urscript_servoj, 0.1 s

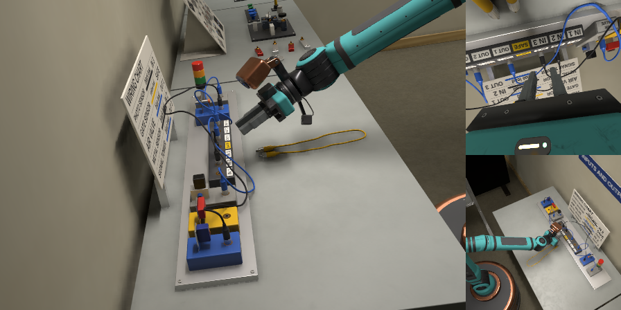R joints 32 -5 124 92 24 -101, 684 -277 104, 90 -7 -44, 11 99 6, 27. Camera 1005 703 627, -24 -83 -50, -93 35 -14
servoj([0.5513, -0.0821, 2.1699, 1.6088, 0.4193, -1.7651])
rq_move(192)

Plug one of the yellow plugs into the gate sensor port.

servoj([0.5799, -0.1251, 2.1741, 1.4428, 0.4648, -1.4264])
